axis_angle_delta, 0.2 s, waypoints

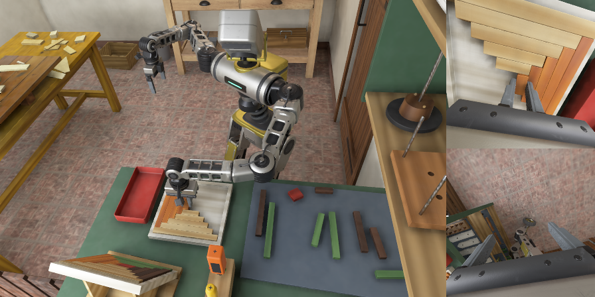R 198 -453 175, 0 0 -100, -87 -50 0, 110. L 513 106 43, -1 0 -100, 58 -81 -1, 21. Base. Camera 828 750 1049, -44 -53 -72, -71 70 -8

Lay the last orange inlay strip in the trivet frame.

right position: 0.0 0.0 0.0
left position: 0.2 -0.1 0.0; rotation: -0.13 -0.97 0.20 0.4; gripper: 1.2
base: 0.0 0.0 0.0
